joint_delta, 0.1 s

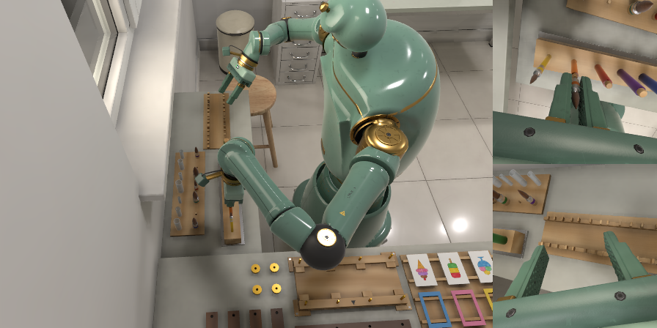R joints 43 54 -32 141 77 -95 -106, 481 -184 876, 57 34 -75, 34 -92 -16, 66. L joints 107 57 -91 119 -127 107 29, 488 246 885, 11 0 -99, 1 -100 0, 10. Torso joints 202. Base. Camera 483 788 1809, -4 -58 -81, -100 7 0

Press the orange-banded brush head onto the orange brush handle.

L485499497502491487510490 B500500500
